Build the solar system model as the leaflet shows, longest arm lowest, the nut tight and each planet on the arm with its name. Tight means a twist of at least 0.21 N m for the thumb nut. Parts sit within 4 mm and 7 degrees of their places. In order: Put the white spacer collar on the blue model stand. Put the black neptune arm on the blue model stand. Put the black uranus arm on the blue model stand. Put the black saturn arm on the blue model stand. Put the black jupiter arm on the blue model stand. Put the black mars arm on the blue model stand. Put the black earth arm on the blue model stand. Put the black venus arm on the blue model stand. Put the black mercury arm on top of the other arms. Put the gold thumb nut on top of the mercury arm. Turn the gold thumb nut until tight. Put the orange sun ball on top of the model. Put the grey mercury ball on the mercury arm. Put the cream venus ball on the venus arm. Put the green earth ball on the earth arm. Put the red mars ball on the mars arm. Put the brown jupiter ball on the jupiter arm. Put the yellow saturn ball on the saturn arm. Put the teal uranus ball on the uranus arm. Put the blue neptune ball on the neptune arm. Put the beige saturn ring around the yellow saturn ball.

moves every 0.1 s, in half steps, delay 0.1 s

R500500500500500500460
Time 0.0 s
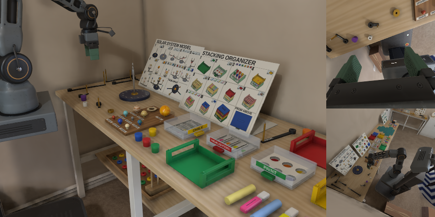C521 R421565587500600500542500409094e372480527

R496508501500500500460
R491522505500500500460
R486542509500500500460
R481558512500500500464
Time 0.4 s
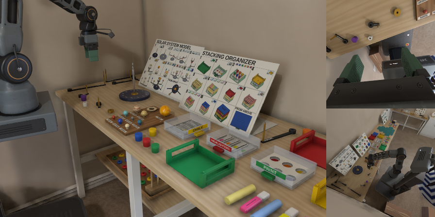C521 R420570587500600500541500409073e373481529

R474570517
R469580520
R467586521
R468588518
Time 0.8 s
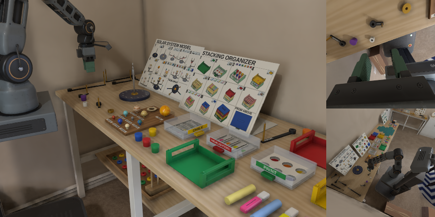C521 R414586591500600500542500409046e377483537

R467588517
R466586519
R468582518
R472574517
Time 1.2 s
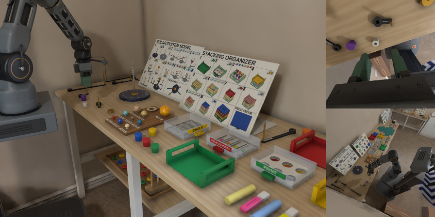C521 R406606596500600499542499409046e381489549

R477562514
R482546510
R491526505
R496510501
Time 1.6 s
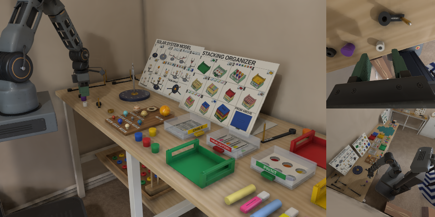C521 R403615597500600500541500409046e383493556

hold
hold
R500502500
R500512500
R500524500
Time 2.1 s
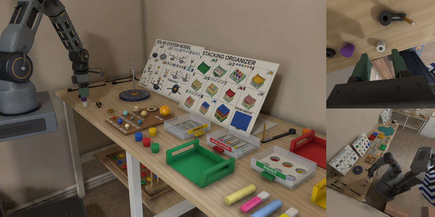C521 R403615597500600500542500409046e383494557

R500538500
R499548498
R499544498
R500532500
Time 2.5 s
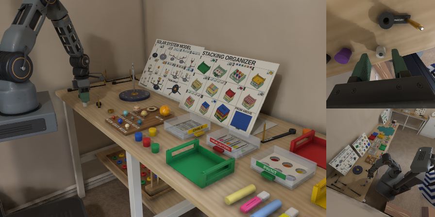C521 R403623597500600500542500409046e386499563

R500516500
hold
hold
R500500500500500500495
R500500500
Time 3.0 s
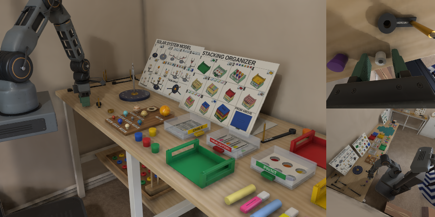C521 R403626597500600500542500409046e387500564

hold
hold
R500500500500500500495
hold
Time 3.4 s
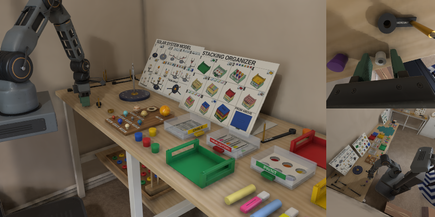C521 R403626597500600500542500409036e387500564

R500500500500500500495
hold
R500500500500500500495
hold
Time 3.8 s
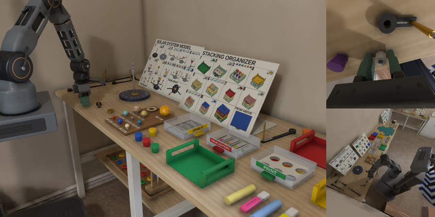C521 R403627597500600500541500409026e387500564

R500500500500500500495
hold
R499500498500500500495
hold
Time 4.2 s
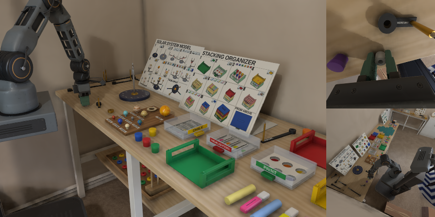C521 R403627597500600500542500409020e387500564

R500500500500500500495
hold
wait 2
R502482499
R503462501
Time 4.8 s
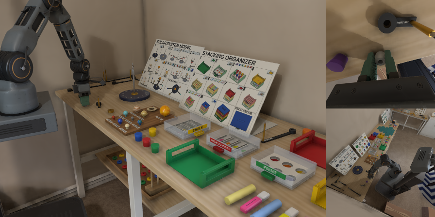C521 R403625597500600500542500409020e386500563

R505438503
R510426505
R525422513
R543424524
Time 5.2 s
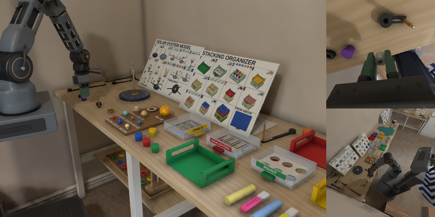C521 R405611599500600500542500409020e383492555

R561432533
R573436540
R578440540
R578440542
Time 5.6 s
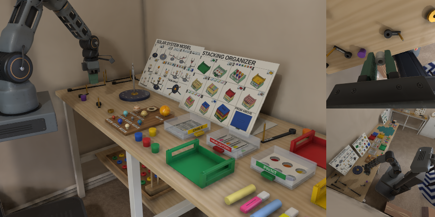C521 R420597606500600500542500409020e386492552

R578440542
R579440544
R579442544
R578444542
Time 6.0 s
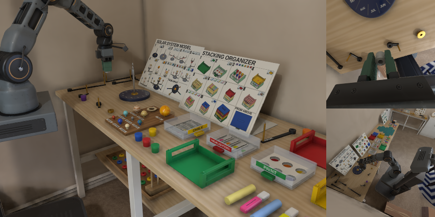C521 R438583617500600500542500409020e392496555

R578450542
R578458542
R578472540
R575486537
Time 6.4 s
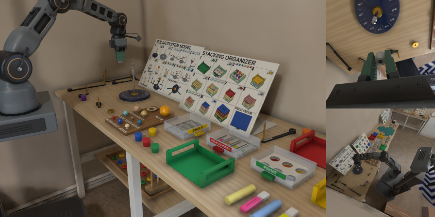C521 R452576624500600500542500409020e400505561

R562496529
R545498522
R523498512
hold
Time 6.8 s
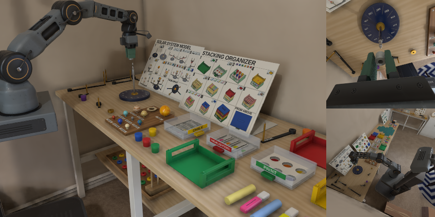C521 R462575629500600500542500409020e407515565

hold
R500500500
hold
R502510499
R506518498
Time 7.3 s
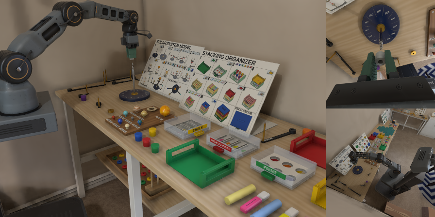C521 R462575629500600500542500409020e407515565

R506524500
R504524501
R500524500
R500524500
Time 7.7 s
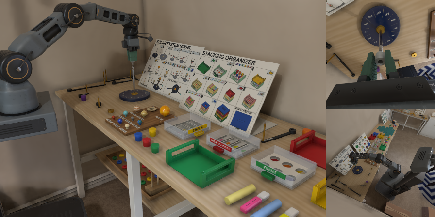C521 R463580629500600500542500409020e408517566

R500524500
R500522500
R499514498
hold
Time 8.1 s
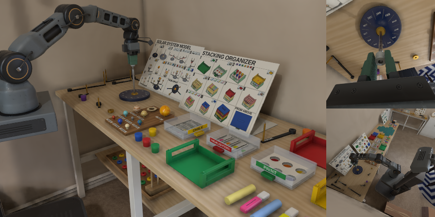C521 R463585629500600500542500409020e408518566

hold
hold
R500502500
R500506500
R500508500
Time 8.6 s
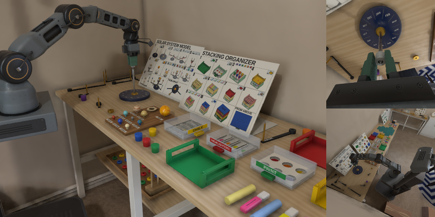C521 R463585629500600500542500409020e408518567

R500508500
R500508500
R500510500
R500510500
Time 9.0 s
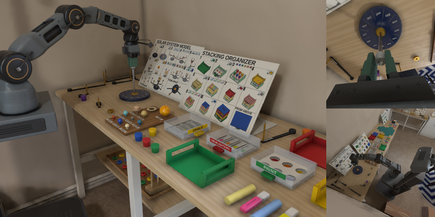C521 R463587629500600500542500409020e408519567

R500510500
R500510500
R500516500
R502518499
